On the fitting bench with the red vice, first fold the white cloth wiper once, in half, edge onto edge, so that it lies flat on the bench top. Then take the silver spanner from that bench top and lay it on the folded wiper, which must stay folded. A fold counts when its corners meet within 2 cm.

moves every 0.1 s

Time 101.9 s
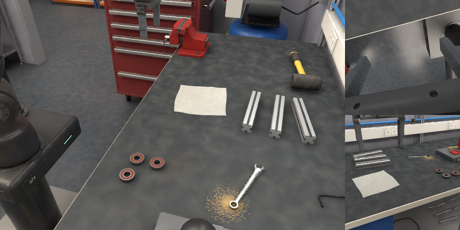C538 R482583470500600500471500404110e401502415

R500500500500500500492
R505505499
R514513498500499500480
R524522496500498500500
R531528495500497500467
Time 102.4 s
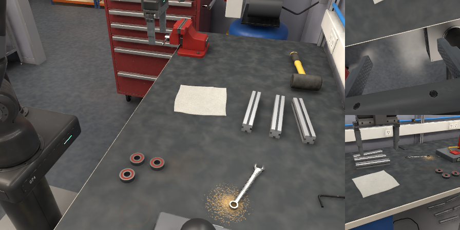C538 R490590469500600500473500404099e406504417

R535532494500496500500
R536533494500496500478
R537533494500497500500
R536534494500497500500
R536534493500497499500
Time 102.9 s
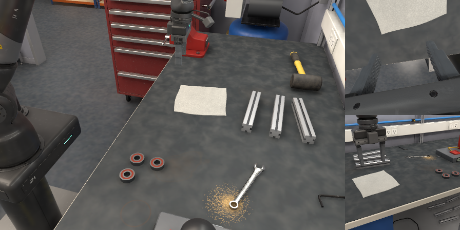C538 R509608466499600500480500402072e424512423

R536534494500497499500
R535533494500497500500
R532532495500497500500
R526526495500497499500
R519518497
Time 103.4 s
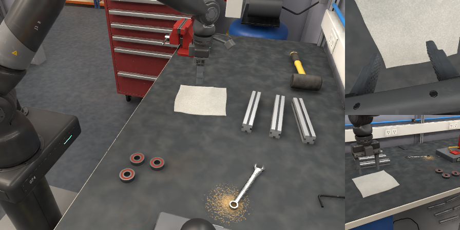C538 R526624463500600499485499401072e441524427

R511509498
R504504499
hold
hold
R500501499500500500492
R499509495
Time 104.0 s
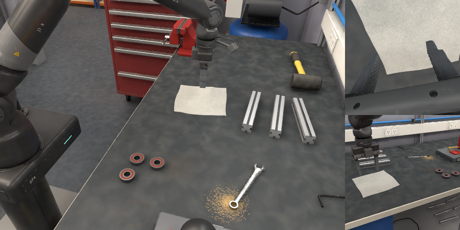C538 R528626462500600499485500401072e443526427

R498518491
R497524488
R497525488
R498522492
R500517496
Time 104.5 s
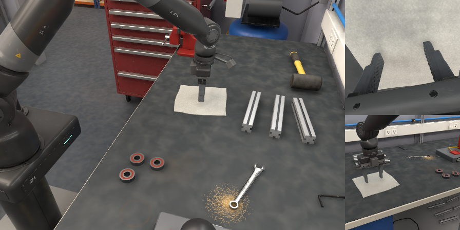C538 R527638457500600500485500401064e446528426

R500510499
hold
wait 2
R500501500
R500503500
R500505500
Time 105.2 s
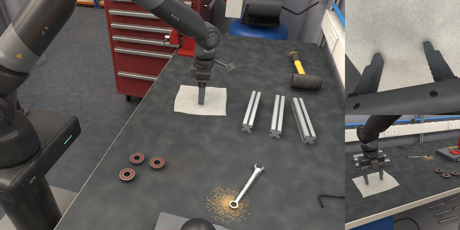C538 R527641457500600499485499401064e447529427

R500505500
R500500500
hold
hold
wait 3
R499501499
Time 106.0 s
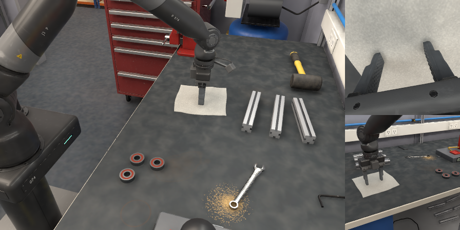C538 R527641457500600500485500401064e447529427

R499502499500500500492
R500503500
R500503500500500500490
R500503500500500500490
R499503499
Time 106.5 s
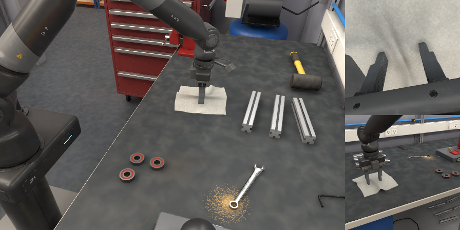C538 R527641457501600500485500401050e447529427

hold
R499503500500500501495
hold
R500503500
hold
hold
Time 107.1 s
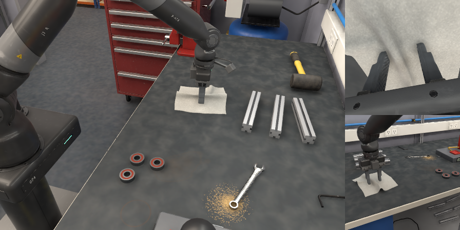C538 R527641457500600500485500401045e447529427

hold
R500503502500500500490
R500503505500500500490
R501503507500500500490
R501503507
R500503507500500500490
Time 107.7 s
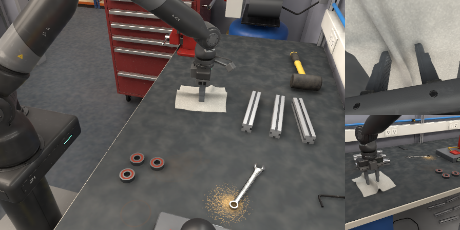C538 R527641459500600500485500401036e448530428

R500503507500500500490
R501503508500500500490
R501503507500500500490
R500503507500500500490
R500503506500500500492
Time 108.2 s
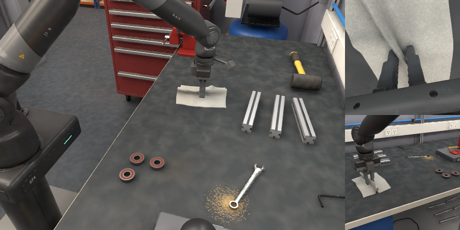C538 R528641463500600500485500401015e448531429

R500503504500500500492
hold
R500503500500500501495
hold
hold
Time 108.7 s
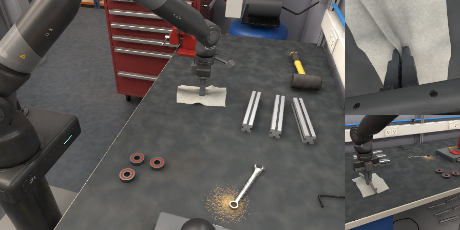C538 R528641464500600500485500401002e448531430

R500491501502500499500
R500478503505500499500
R501467505508500499500
R500466505510499499500
R501471503510500498500
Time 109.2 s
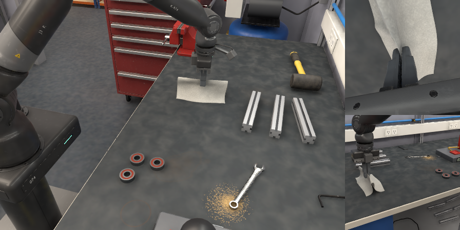C538 R528629465502599510485510402002e444526424

R500479500510500499500
R498493488508500499500
R496505475506500499500
R495512467505500499500
R494516463506500500500
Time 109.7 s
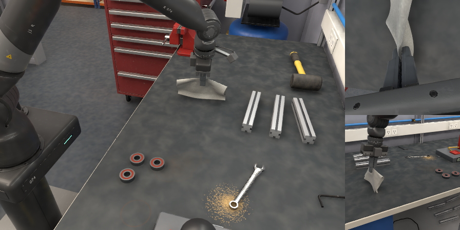C538 R526627457504597523486524404002e442521414

R494516462508500499500
R495514463511500499500
R495511464513500498500
R495510465515500498500
R495508467516500498500
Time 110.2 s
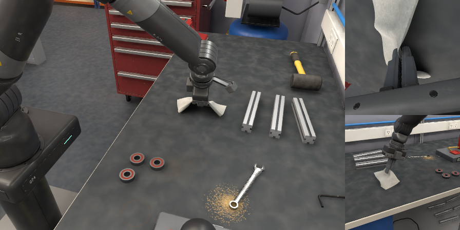C538 R524634437507590543487543411002e442520395

R495507470517500498500
R496506473516500498500
R496505477515500498500
R497503482512500498500
R498502487508500498500
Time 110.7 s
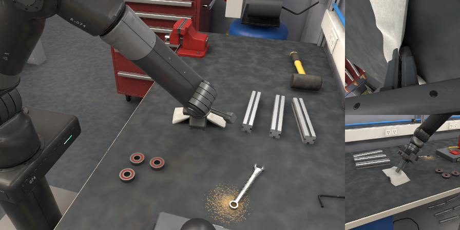C538 R521638423510575566489566426002e443525373

R499500493504500499500
R500500498
hold
hold
hold
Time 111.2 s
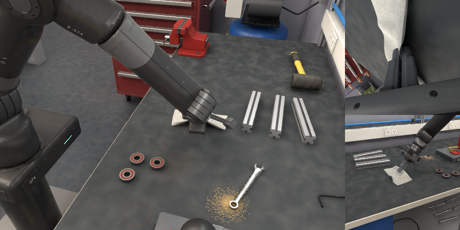C538 R521638422511572568489569428002e443526370

hold
R495495497
R489490494
R484490492
R482493491
R481496490
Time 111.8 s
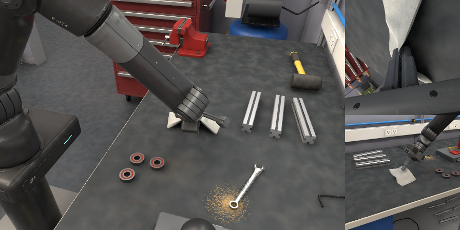C538 R515634419511572568489569428002e437522370

R480499490
R480503490
R481506490
R484509492
R488509494
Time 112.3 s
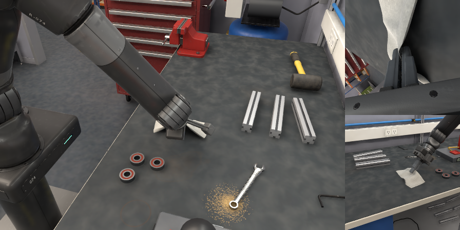C538 R505636413511572568489569428002e432519367

R493505496
hold
R499500500
hold
hold
R494499502501498500500
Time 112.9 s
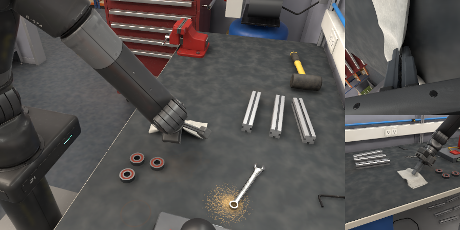C538 R503638413511573568489569428002e432519367

R489499503502496500500
R487499504502494500500
R487499504502493500500
R487499504503492500500
R488499503503491500500
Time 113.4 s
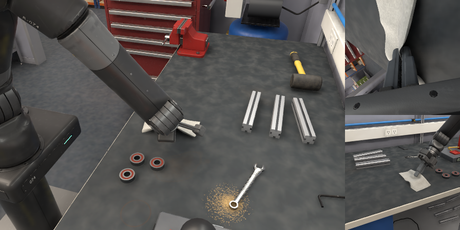C538 R497637414503570571497572430002e431519366

R489499503502490500500
R491499503502489500500
R491499502503488501500
R491499502503486501500
R492499501503483500500
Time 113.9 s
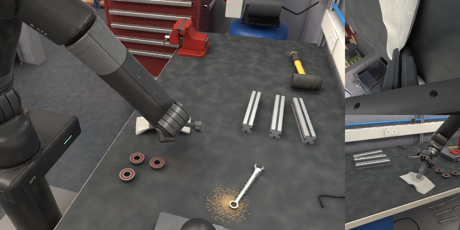C538 R492637416487566574511575434002e434522364

R492500501503482500500
R492500500502482501500
R492499500501482501500
R493499500501482501500
R494500501501483500500
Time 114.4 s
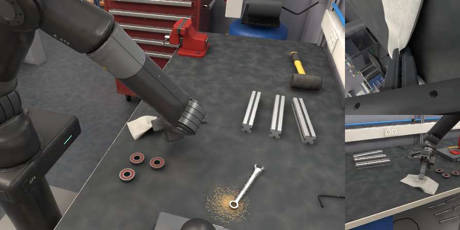C538 R487637416462564567531577444002e441527364

R494500500500484500500
R493500500500484500500
R494500500500484500500
R494500501500484500500
R494500500500485500500
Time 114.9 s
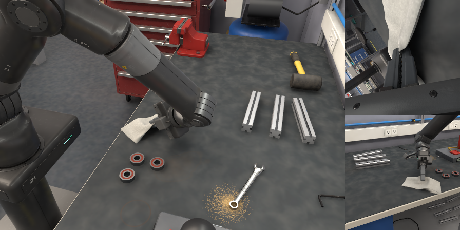C538 R484637416444564553546577456002e446530367

R494500500500485500500
R495499500500485500500
R495499500500486500500
R497500500500492500500
R499500500500497500500
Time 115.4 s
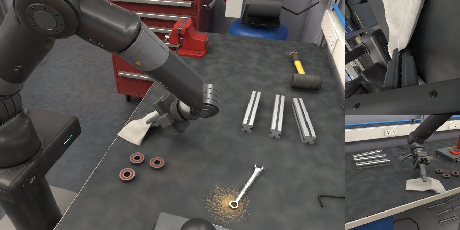C538 R482637416433564539555577468002e450532370

R500500500
hold
hold
R497500500500497500500
R493500500500494500500
R491500501500491500500
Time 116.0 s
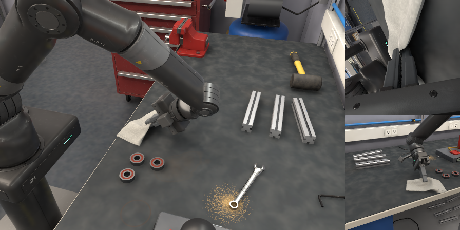C538 R480637416431564535557577471002e450532371

R490499501500490500500
R489500501500488500500
R489500501500487500500
R489500502500487500500
R489500501500487500500
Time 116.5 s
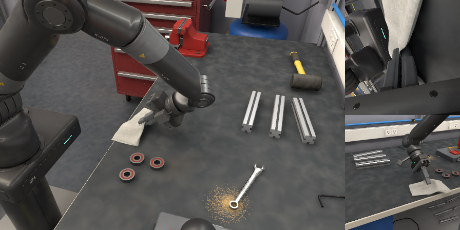C538 R474637417425564520562577484002e451532375

R489500501500488500500
R490500502500490500500
R490499501500491500500
R491499501500491500500
R492500501500491500500
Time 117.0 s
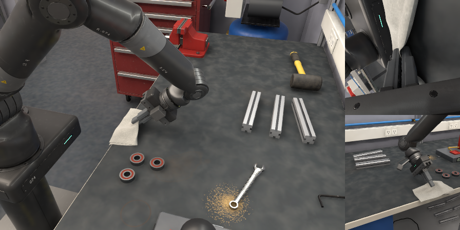C538 R469637417423564505563577496002e451531378

R492500502500492500500
R492500502500493500500
R493500501500493500500
R496500500
hold
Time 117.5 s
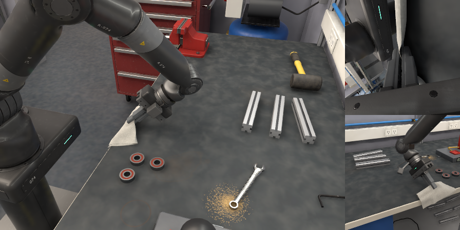C538 R466637418423564496563577504002e451530381

hold
hold
hold
hold
hold
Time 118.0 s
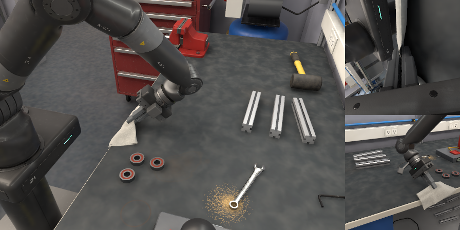C538 R466637418423564496563577504002e451530381

hold
hold
hold
hold
hold
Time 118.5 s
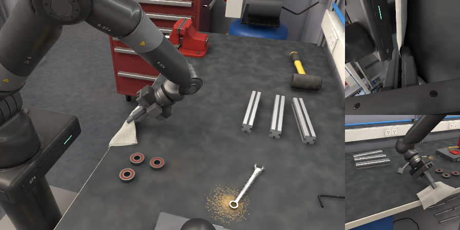C538 R466637418423564496563577504002e451530381

hold
hold
hold
hold
hold
R503499503500503500500
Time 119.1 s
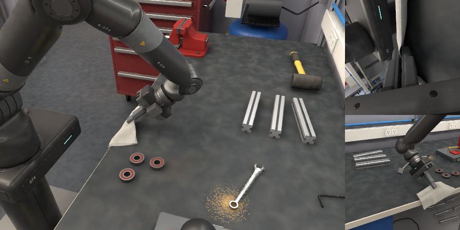C538 R466637418423564496563577504002e451530381

R506499505500506500500
R507499505500507500500
R507499504500507500500
R507499503500507500500
R507500503500507500500
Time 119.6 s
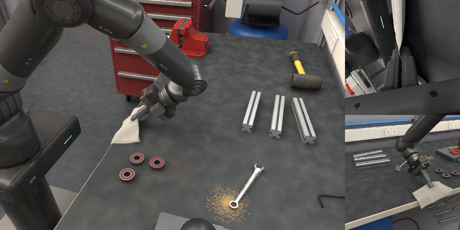C538 R469637420423563505563577496002e452531380

R505500502
hold
hold
hold
hold
R502499499500501499500
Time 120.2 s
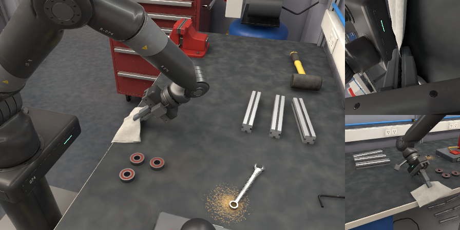C538 R470637421423563508563577494002e452531379

R505499498500502499500
R509499498500503500500
R511499498500504500500
R512498497500504500500
R514499496500503499500
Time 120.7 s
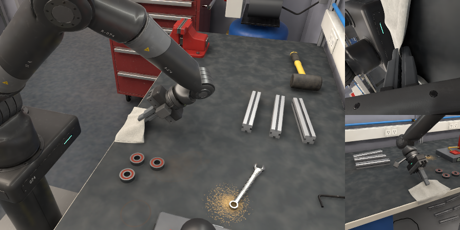C538 R475636420424564512563577490002e453532378

R515500496500503499500
R517500496500503498500
R517501496499504498500
R518501496499503498500
R518502497499503497500
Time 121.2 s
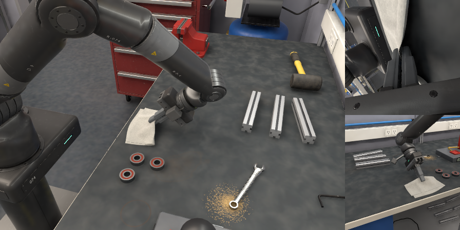C538 R484637417427566516565575486002e455535377

R518502497499503496500
R517502496499503496500
R516502496500502497500
R512502498500501498500
R509501498499501498500
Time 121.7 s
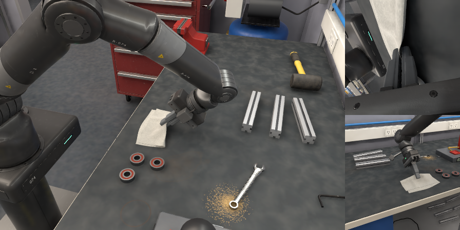C538 R493638416431570518568571482002e457538377

hold
hold
R500500500
hold
R500500500500500500516
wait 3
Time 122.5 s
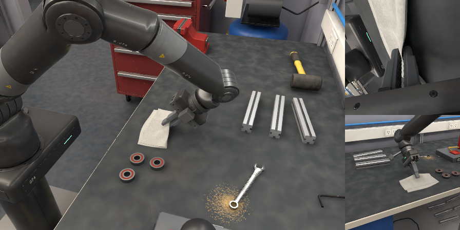C538 R494638415432571518569570481011e457538377

hold
hold
R501499500
R506499498
R512499496
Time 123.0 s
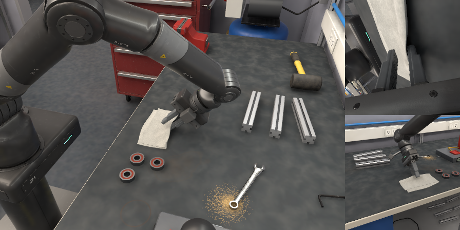C538 R496638415432571518569570481018e457538377

R519498494
R523496494500500498500
R521494493499500494500
R518490492497501490500
R516486491496502487500
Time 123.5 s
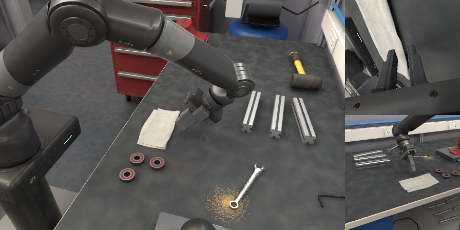C538 R506634411440578517575562479018e458539377

R514484490496502485500
R512484488495503484500
R510486488495503485500
R506491492497501490500
hold
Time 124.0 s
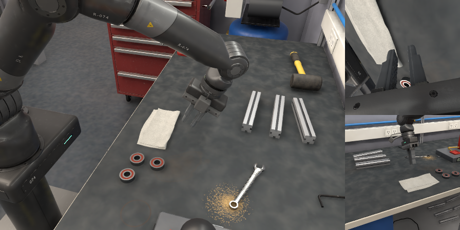C538 R511628406461591512587541472018e448528378

hold
hold
R508500491499502498500
R516500480498505495503
R522500469496507493500
R526499464495507491510
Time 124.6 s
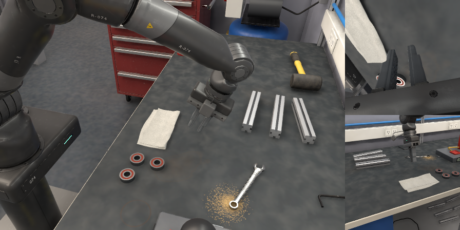C538 R517628398467594512587535466018e448528376

R530499461495507490500
R531498459495508490513
R530499459495508490500
R530499459495508490504
R530501460495508490500
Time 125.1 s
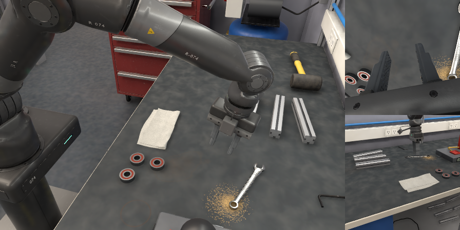C538 R533627377486599506586516451040e449531372

R529504460495508490500
R526512465495507491500
R521520471496506493500
R514521482498503495500
R507517490
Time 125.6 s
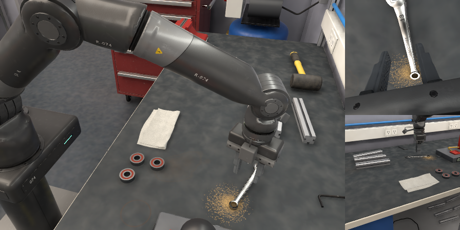C538 R545634359500600500581500441040e453537368

R502509497
hold
R500500500
hold
R500501500
R500506501
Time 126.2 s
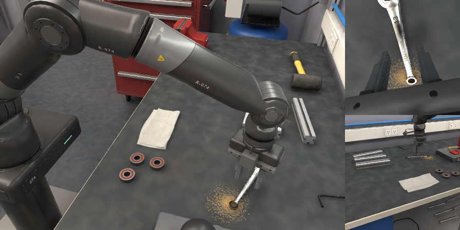C538 R546637358500600500581500441040e454538367

R500512501
R499512500
R500508500
R500504500
hold
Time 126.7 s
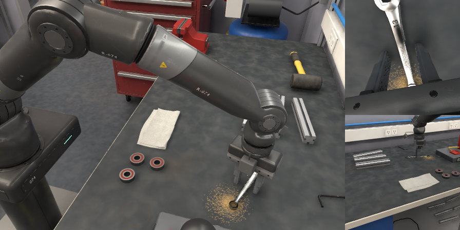C538 R546641359500600500581500441040e455540367

hold
R500501500500500500460
hold
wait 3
R499501500500500500500
hold
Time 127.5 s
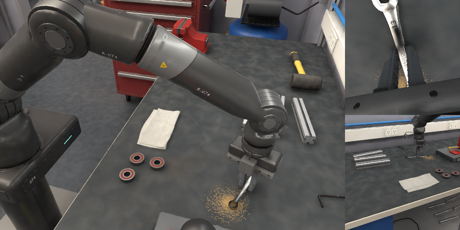C538 R546641359500600500581500441013e455540367

hold
hold
hold
R497488502
R494474506
R486465515500497500500
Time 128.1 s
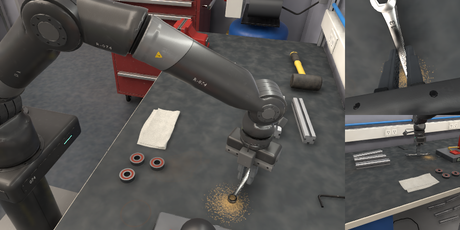C538 R544634360500600500581500441013e453537368

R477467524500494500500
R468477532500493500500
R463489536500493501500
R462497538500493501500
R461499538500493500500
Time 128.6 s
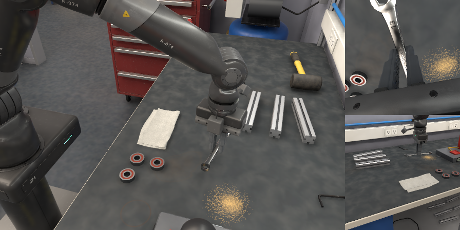C538 R526627379500600500588500452013e439522375

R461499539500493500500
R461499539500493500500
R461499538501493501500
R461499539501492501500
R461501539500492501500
